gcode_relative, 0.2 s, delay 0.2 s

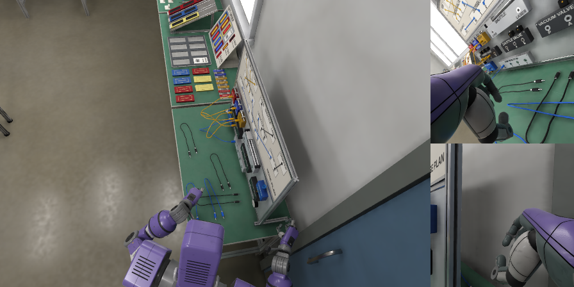R 522 -285 208, 71 34 -62, 70 -44 56, 9, tips 18 30 106, 18 64 108, 6 44 74, -10 40 66. L 484 162 139, 35 -3 -94, -93 9 -35, 11, tips 17 -29 107, 18 -65 108, 7 -44 74, -10 -41 66. Base. Camera -19 -21 1576, 50 14 -85, 39 -92 8

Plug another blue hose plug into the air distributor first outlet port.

T1 G91 G1 X16.1 Y1.7 Z-16.0 A5.7 B3.7 C-1.2 S9.3
